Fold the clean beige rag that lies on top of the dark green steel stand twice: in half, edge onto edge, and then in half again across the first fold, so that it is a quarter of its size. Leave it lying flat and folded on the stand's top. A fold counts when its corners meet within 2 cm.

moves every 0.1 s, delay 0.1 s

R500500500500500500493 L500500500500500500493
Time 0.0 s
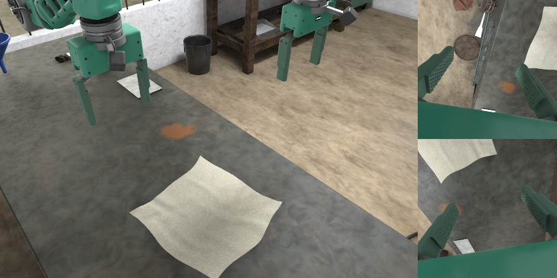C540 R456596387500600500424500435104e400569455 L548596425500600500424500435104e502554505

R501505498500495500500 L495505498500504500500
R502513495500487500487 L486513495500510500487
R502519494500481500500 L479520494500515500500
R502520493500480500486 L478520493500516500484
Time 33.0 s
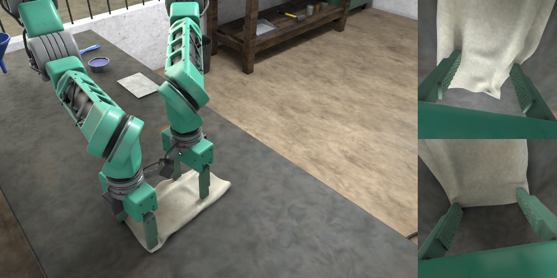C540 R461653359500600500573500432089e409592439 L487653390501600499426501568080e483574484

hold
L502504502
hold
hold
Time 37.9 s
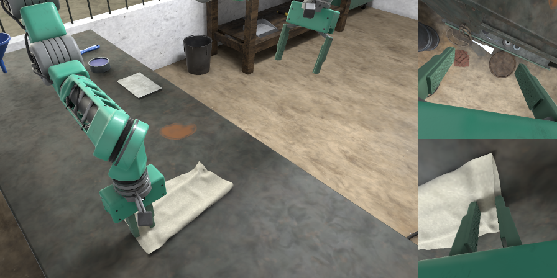C540 R464656361502600500422501437025e409595439 L554610456477594475424499565100e498578529

R500505503501500500490
R500505504500500500490
R501504504501500500493
R501504504
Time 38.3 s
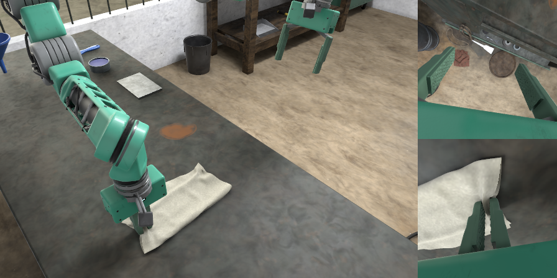C540 R464656362502600501422502437008e409595439 L554610456477594475424499565100e498578529

R502504503501499500495
R502504504
R502504504
R503504505501500499500
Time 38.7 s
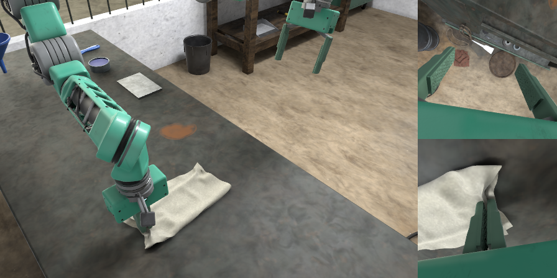C540 R465657362502600501422503437003e409595439 L554610456477594475424499565100e498577529

R503504505
hold
hold
hold
R500493504497500505500
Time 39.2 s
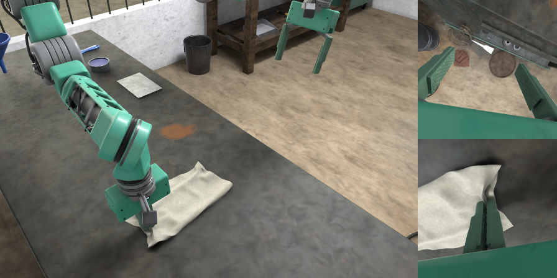C540 R466657363503600502422504437003e410595439 L554610456477594475424499565100e498578529

R502483505493500509500
R505474506490500512500
R506472506490500514500
R508473508489500515500
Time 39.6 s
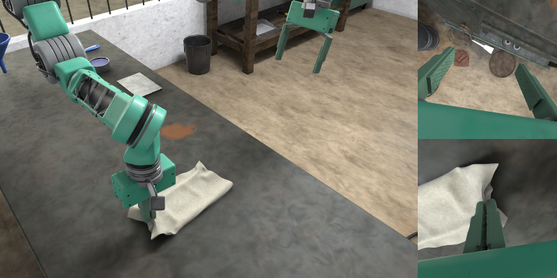C540 R466651365493600493423490437003e411595442 L554610456477594475424499565100e498578529

R511476511489499515500
R514480515489499514500
R516482516489500514500
R518484517489500514500
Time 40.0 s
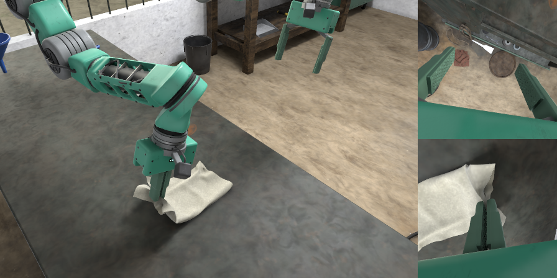C540 R471641369473594478428465440003e416594444 L554610456477594475424499565100e498577529

R517487516490500512500
R510493511494500507500
hold
R500500500
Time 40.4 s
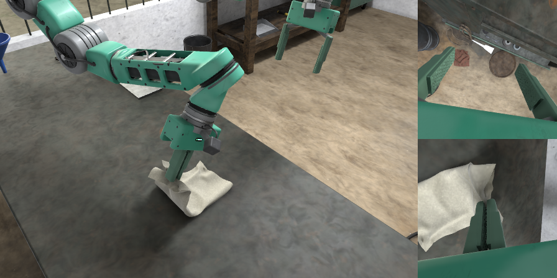C540 R477635375459585466435447446003e423591447 L555610456477594475424499565100e498577529

hold
hold
R506502507497499505500
R513504514493499509500
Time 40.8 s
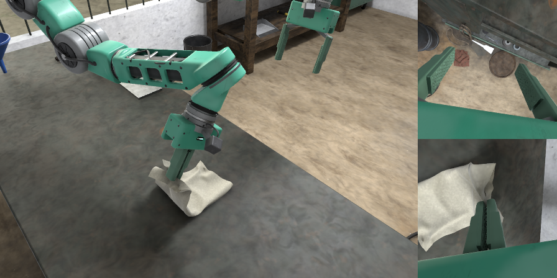C540 R477635375459584466435446446003e423591447 L554610456477594475424499565100e498577529

R520508520490499512500
R521510521489500512500 L501500500
R521513521490499512500
R522516522491499511500
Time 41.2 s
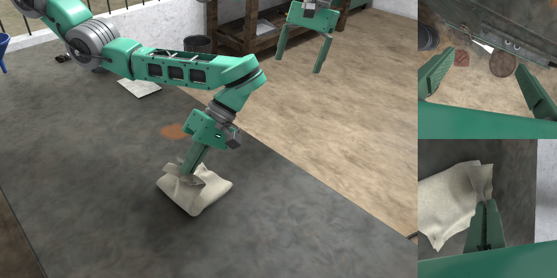C540 R484638382447572455445431453003e431589449 L554610456477594475424499565100e498578529

R521519521493499509500
R519521518494499507500
R514518514496499504500
R510514510498499502500
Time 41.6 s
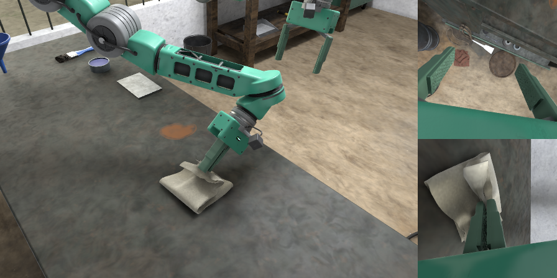C540 R492646391438559447456419462003e444581450 L555610456477594475424499565100e498578529

R505508505499500501500
hold
hold
hold
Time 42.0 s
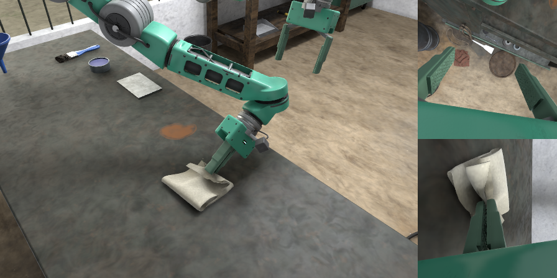C540 R495649394437556446458417463003e451576450 L555610456477594475424499565100e498578529

R500500500
hold
R500500500500500500510
R500498500500500500507
R501497501500500500517
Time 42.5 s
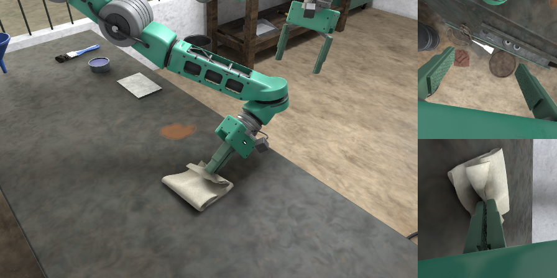C540 R495649394437556446458417463003e451576450 L555610456477594475424499565100e498578529

R501496501
R499496500
R498495499
R500494500
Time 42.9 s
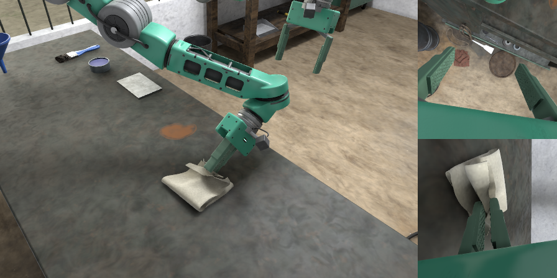C540 R495647394438556446458417463017e449577451 L554610456477594475424499565100e498578529

R508491506
R515486513500500500505
R516473515503500497500
R510464514506500494510
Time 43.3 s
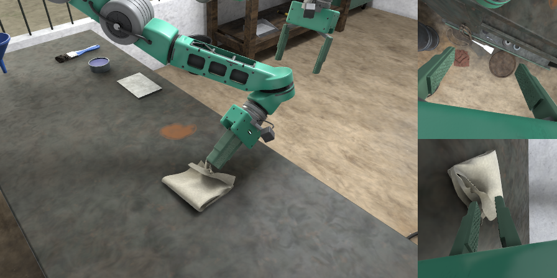C540 R500641398438558447456418462025e451576452 L555610456477594475424499565100e498578529

R501464509509500491500
R496467506512500488515
R493472504514500487500
R492474503514500487515
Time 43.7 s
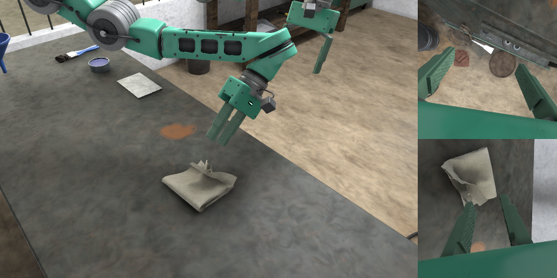C540 R499627401450575457445434450045e440580453 L555610456476594475424499565100e498577529

R491476502514501487500
R492477501514501487515
R491477500514500487500
R491479500513500487500
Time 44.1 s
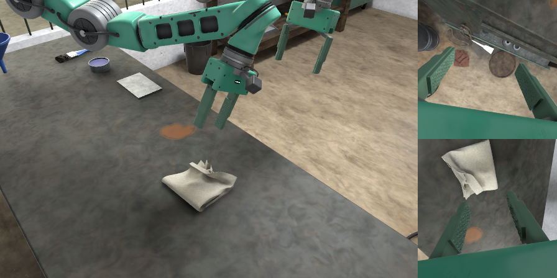C540 R496617402466590473434457439064e431578452 L555610456476594475424499565100e498577529

R494487500508501492500
R498495500
R501499501501500500500
R500500500
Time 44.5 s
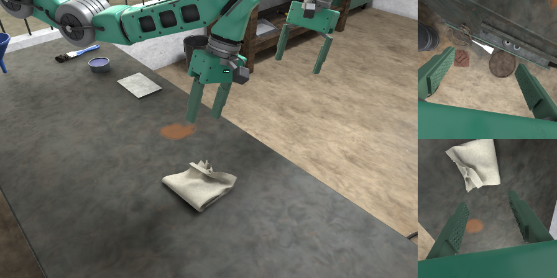C540 R494613402472594480431466436064e427576451 L555610456477594475424499565100e498578529

hold
R499502499500500500486
R497508496503496497500
R494515492506492494472
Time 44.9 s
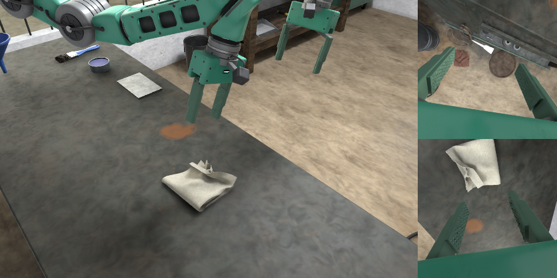C540 R494614402473594481431467435064e427576451 L555610456477594475424499565100e498578529

R491521490508490492500
R492522490509490492461
R492523491508490492500
R492525490508490491464
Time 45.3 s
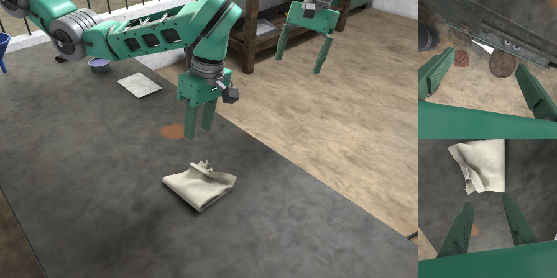C540 R491623397487599490440485422036e420586449 L555610456477594475424499565100e498578529

R492529491508490491500
R492533490508490492473
R493541491507491493500
R494546493506493495500
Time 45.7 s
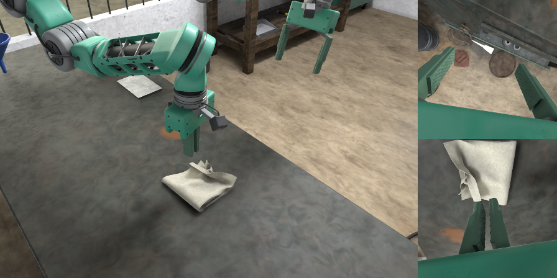C540 R487637393499600501450500413000e414592449 L555610456477594475424499565100e498578529

R496545496503496497500
R499538498
R500529500
R501519500500500499517
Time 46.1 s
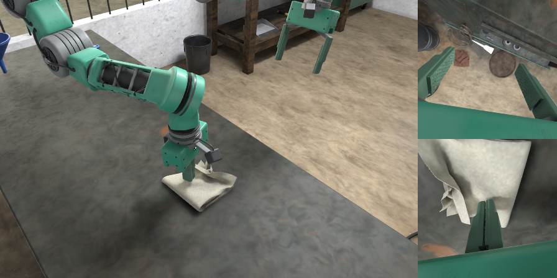C540 R486652392502600504453504412000e412595449 L554610456477594475424499565100e498578529

R501509501
R501501502500500500533
R501497504
R502497505500501500540
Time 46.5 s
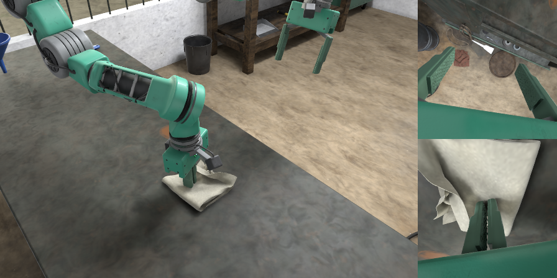C540 R487655393502600504454505412013e412596449 L555610456477594475424499565100e498578529

R503497506500501500536
R504497507500500500540
R504496508500499500536
R504497508
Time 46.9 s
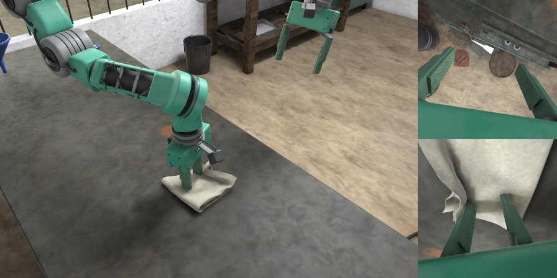C540 R488654395502600504453505412044e412596450 L555610456477594475424499565100e498577529

R504498508500500500500
R504500508
R503501507
R502501505
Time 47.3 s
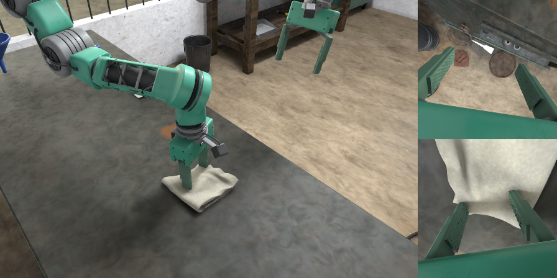C540 R490653398502600504453504412066e412596451 L554610456477594475424499565100e498578529

hold
hold
hold
R500492501
R500482501
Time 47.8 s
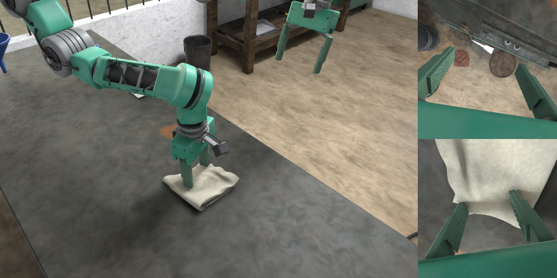C540 R490653399502600504453504412066e412596451 L555610456477594475424499565100e498578529

R501470500
R500464499
R501459499
R500460500
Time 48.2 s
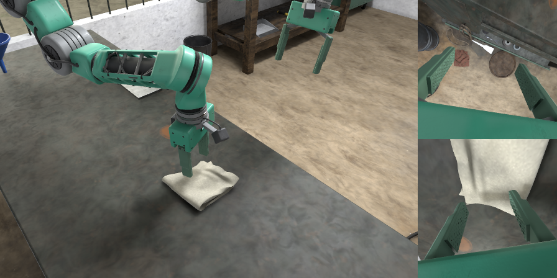C540 R490642399503600504453505412067e413594451 L555610456477594475424499565100e498578529

R500463500
R500471500
R500484500
hold
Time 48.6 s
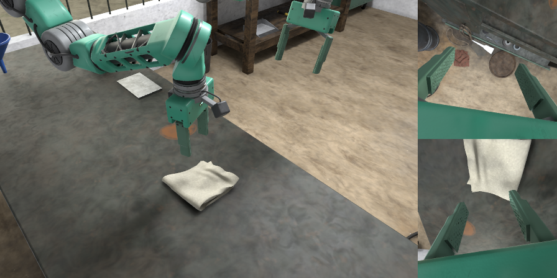C540 R490626399503600504453505412067e415590449 L554610456477594475424499565100e498578529

hold
hold
R504506501499492500497
R508512502499484500496
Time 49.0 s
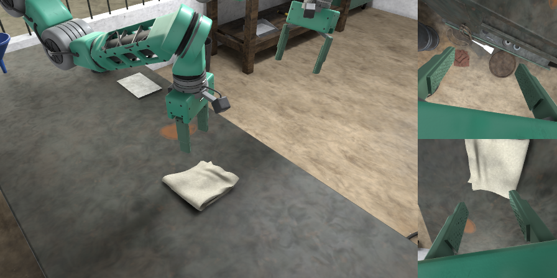C540 R491626399502600504457504410067e415590449 L554610456477594475424499565100e498578529

R509515503499480500500
R509515502498480500500
R509515502498480500500
R509515503498480500496
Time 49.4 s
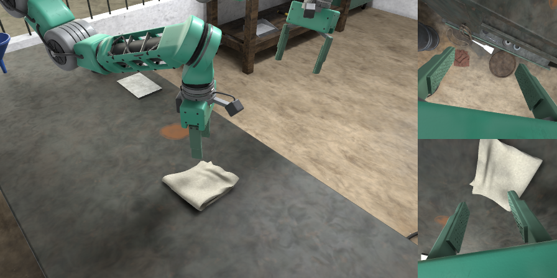C540 R494632400501600502481502402063e416591449 L554610456477594475424499565100e498578529

R509515503498480500500
R508516503498480500500
R509515503499480499500
R509514503499480499496
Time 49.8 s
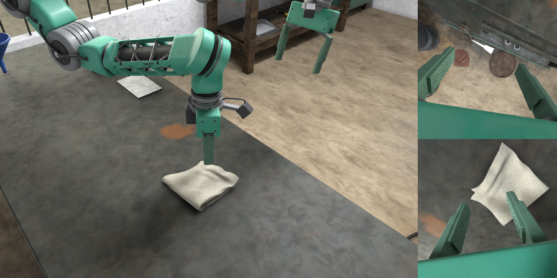C540 R498639402500600500510500400058e418591450 L555610456477594475424499565100e498578529

R509515503498480500500
R509516503498480500500
R510515503498480499500
R508514502499481500500
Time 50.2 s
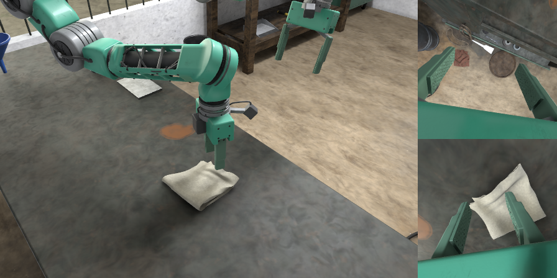C540 R502645403501600498538498408054e419591450 L555610456477594475424499565100e498578529

R505508501499488500500
R502503500
hold
hold
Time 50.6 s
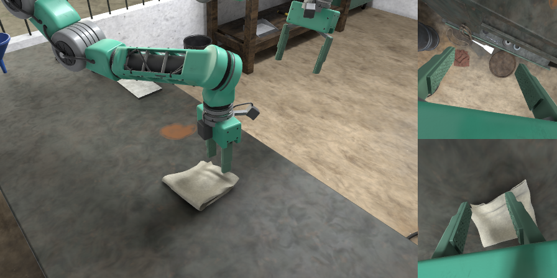C540 R503648403501600497551497414054e420592450 L555610456477594475424499565100e498578529

hold
R501508500500502500497
R502515501500503500500
R501518501
R501514500500501499510
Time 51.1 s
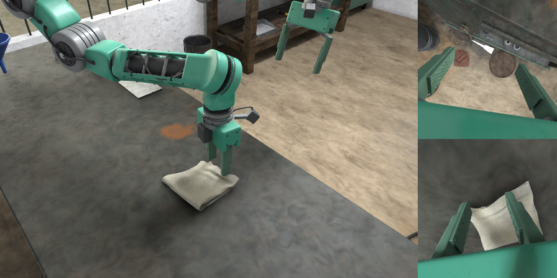C540 R504651403501600497549497413054e420592450 L555610456477594475424499565100e498578529

R499509500500500500500
R498503500500499500508
R498502502500498500500
R497501502501498500512
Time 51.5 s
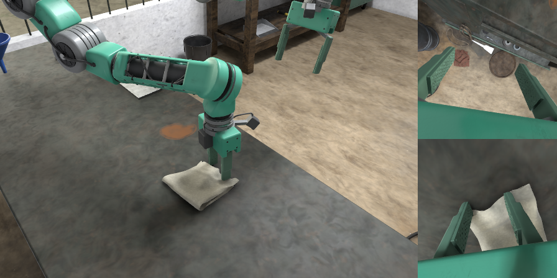C540 R504654403502600497549496413055e420593451 L555610456477594475424499565100e498577529

R497502503501498501500
R497503502500498501505
R497503502500497500500
R496502503501497500500
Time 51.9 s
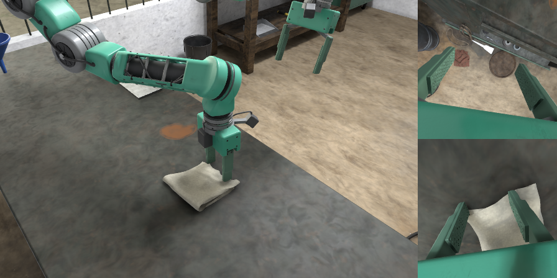C540 R503654404502600497551497414064e419593451 L555610456477594475424499565100e498578529

hold
R497503502500498501500
R497503502500498501500
R496503503
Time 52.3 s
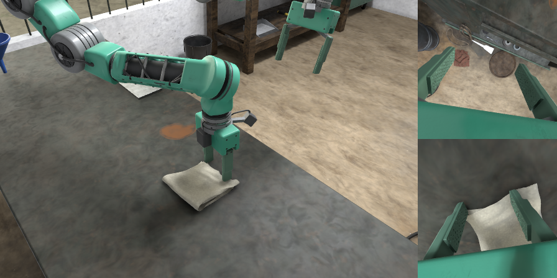C540 R503653404502600498554497416069e419593451 L555610456477594475424499565100e498578529

R497503502501499500500
R498503502
hold
hold
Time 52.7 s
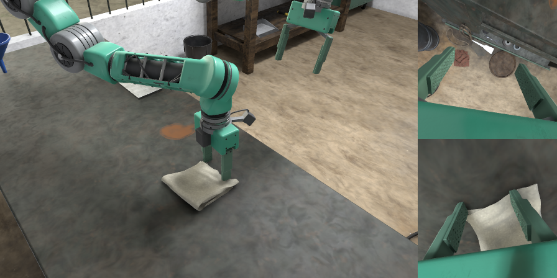C540 R502653404502600498556497417069e418593451 L555610456477594475424499565100e498578529

R498493501
R498483501
R501469501
R503461502
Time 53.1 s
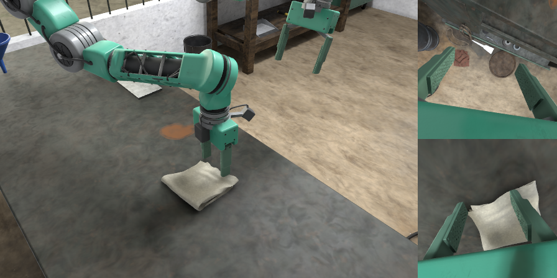C540 R502649405501600498556498417069e418593451 L554610456477594475424499565100e498578529

R506457505
R508458508
R510462510
R509470509
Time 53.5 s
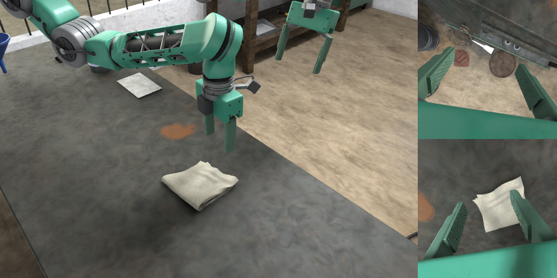C540 R504631407502600498556497417069e421589451 L554610456477594475424499565100e498577529

R505484506
R502494502
hold
hold
R497506501500498500487
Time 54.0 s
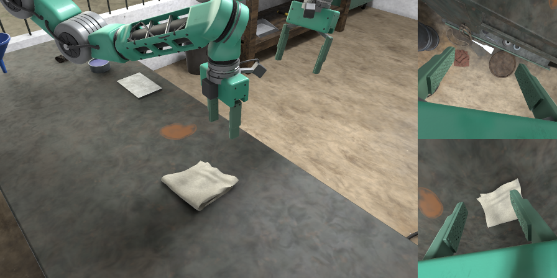C540 R506625409501600498556498417069e423587451 L554610456477594475424499565100e498578529

R494512502500496500473
R492516503500496501500
R492515504501496501460
R493515503501496500460
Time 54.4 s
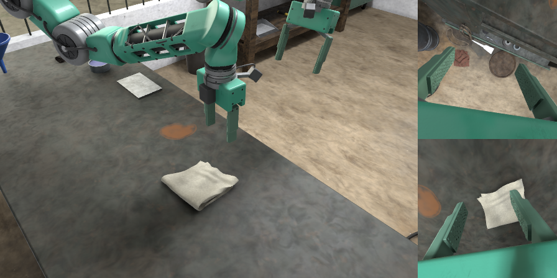C540 R504630410501600498560498420066e420589452 L554610456477594475424499565100e498578529

R492517503501496500460
R492520503500495501460
R492521503500495501460
R492525503500496500464
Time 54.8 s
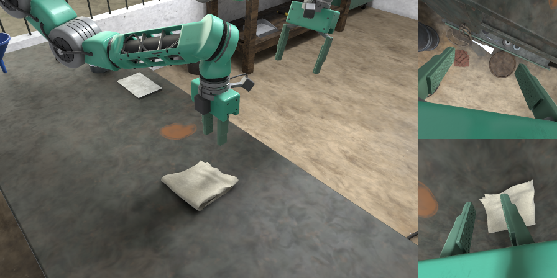C540 R501638411500600499565499424032e417591453 L554610456477594475424499565100e498578529

R491530503501497500500
R494533502501497500500
R497533500
R498528499
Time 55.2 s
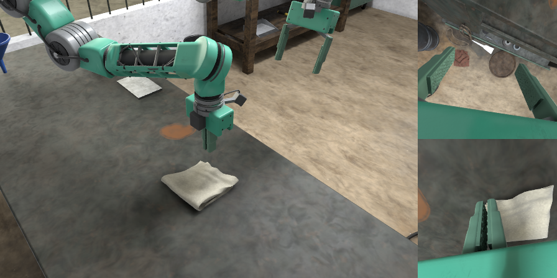C540 R498648412500600500568500427000e414594455 L554610456477594475424499565100e498578529

R499520499
R499510500
R498503501
R496502503
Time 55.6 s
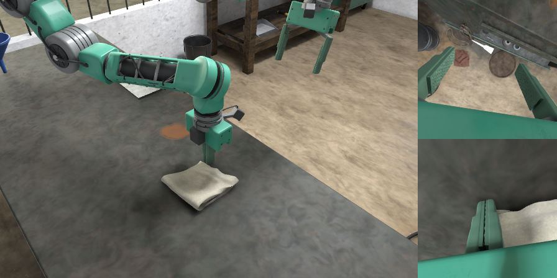C540 R497657412500600500568500427000e413595455 L554610456477594475424499565100e498577529

R495501504
R495501504
R496501504
R496501504
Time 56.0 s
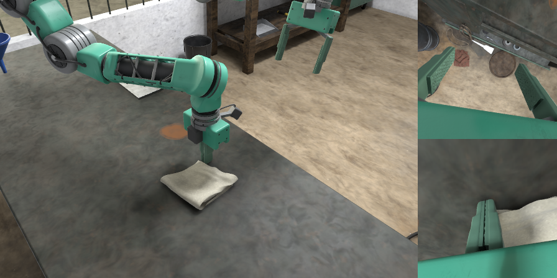C540 R496657413500600500568500427000e412596456 L555610456477594475424499565100e498578529

R496501504
hold
hold
hold
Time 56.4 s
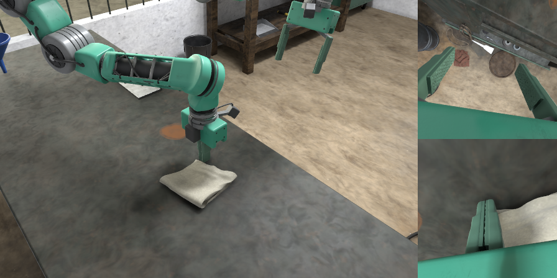C540 R495657414500600500568500427000e410596457 L554610456477594475424499565100e498578529

R499491501500500500510
R499480501500500500513
R500469499
R499466497500500500525
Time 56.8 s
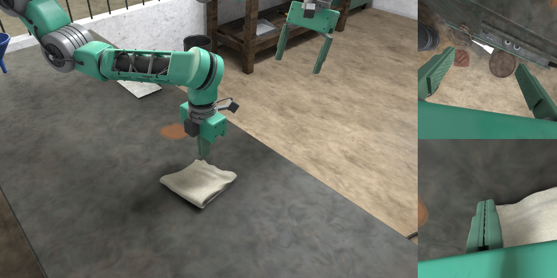C540 R494652414500600500568500427000e410596457 L554610456477594475424499565100e498578529

R498467496
R496473495500500501535
R496478495
R497480494500500500532
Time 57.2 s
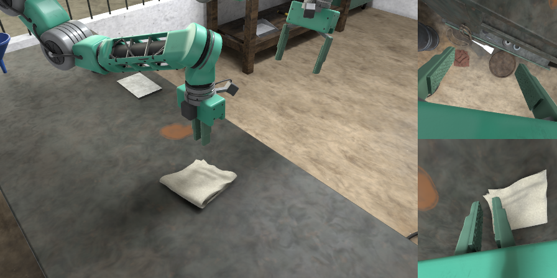C540 R493639413500600500568500427021e411594456 L554610456477594475424499565100e498578529

R496482494
R496484494500500500525
R496484494e502491497 Le500501500
R496486494
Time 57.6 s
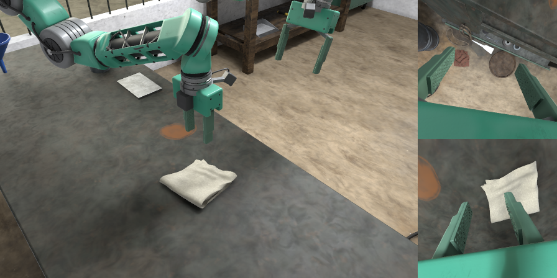C540 R492631410501600500568499427060e411591455 L554610456477594475424499565100e498578529

R497492496
R499498499
hold
hold
